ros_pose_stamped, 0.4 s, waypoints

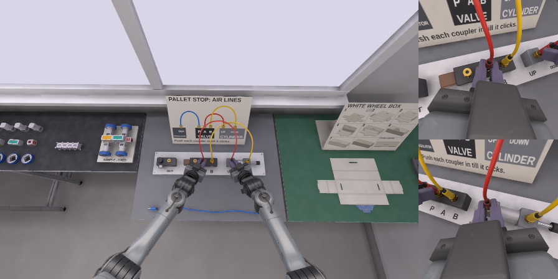R 456 -119 84, 70 32 -64, 42 -91 -1, 13. L 457 36 84, 70 -33 -64, -42 -91 0, 13. Base. Head 0 69. Camera 216 0 1021, 36 0 -93, 0 -100 0
right_pose: {position: {x: 0.4562, y: -0.1191, z: 0.0835}, orientation: {x: -0.885, y: -0.191, z: -0.415, w: 0.093}}
right_gripper: {position: 0.0125}
left_pose: {position: {x: 0.4569, y: 0.0361, z: 0.0835}, orientation: {x: 0.883, y: -0.196, z: 0.417, w: 0.093}}
left_gripper: {position: 0.0125}
base: {forward: 0.0000, left: 0.0000, turn_left: 0.000}
head: {pan: 0.001, tilt: 1.200}

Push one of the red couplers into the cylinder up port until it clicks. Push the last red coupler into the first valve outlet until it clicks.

right_pose: {position: {x: 0.4520, y: -0.1202, z: 0.0686}, orientation: {x: -0.886, y: -0.192, z: -0.412, w: 0.093}}
right_gripper: {position: 0.0000}
left_pose: {position: {x: 0.4528, y: 0.0372, z: 0.0692}, orientation: {x: 0.884, y: -0.197, z: 0.414, w: 0.093}}
left_gripper: {position: 0.0000}
base: {forward: 0.0001, left: 0.0000, turn_left: 0.000}
head: {pan: -0.001, tilt: 1.199}
